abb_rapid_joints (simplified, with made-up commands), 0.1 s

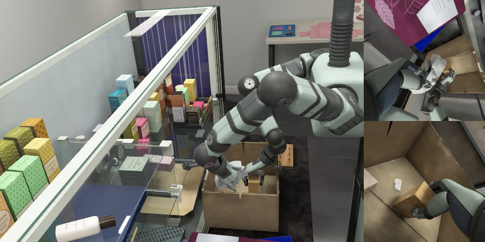R joints 83 -11 34 111 60 58 38, 340 -39 101, 0 5 -100, 100 3 0, 46, tips 13 11 104, 18 71 106, 4 68 106, -10 69 103. L joints 138 37 2 104 2 -59 95, 416 225 359, 4 -93 -36, 55 -29 79, 0, tips 8 -39 103, 18 -39 104, 3 -46 109, -10 -38 102. Torso joints 824. Base. Camera 269 1230 1093, 24 -85 -46, -97 -21 -11
T_ROB_R: MoveAbsJ [83.2,-11.4,34.1,111.0,60.2,57.6,38.1], v10, fine, tool0;
T_ROB_R: g_MoveTo 46.2;
T_ROB_R: Set_thumb [12.9,10.5,104.5];
T_ROB_R: Set_index [17.9,70.9,105.7];
T_ROB_R: Set_middle [3.8,67.8,105.9];
T_ROB_R: Set_ring [-10.4,68.5,102.5];
T_ROB_L: MoveAbsJ [138.2,36.7,2.1,103.8,1.6,-59.5,94.8], v10, fine, tool0;
T_ROB_L: g_MoveTo 0.0;
T_ROB_L: Set_thumb [7.5,-39.1,102.6];
T_ROB_L: Set_index [17.8,-39.0,104.4];
T_ROB_L: Set_middle [2.6,-45.7,108.8];
T_ROB_L: Set_ring [-10.4,-38.2,102.5];
Set_torso [824.0];
Set_base [0.0,0.0,0.0];

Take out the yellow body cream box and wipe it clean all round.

T_ROB_R: g_MoveTo 38.8;
T_ROB_R: Set_thumb [12.9,14.4,104.5];
T_ROB_R: Set_index [17.9,67.0,105.7];
T_ROB_R: Set_middle [3.8,64.2,105.4];
T_ROB_R: Set_ring [-10.4,63.5,102.5];
T_ROB_L: Set_thumb [16.0,-64.2,88.7];
T_ROB_L: Set_index [15.3,-23.6,96.3];
T_ROB_L: Set_middle [4.5,-29.1,99.5];
T_ROB_L: Set_ring [-10.4,-38.4,102.4];
Set_base [0.0,0.2,0.0];
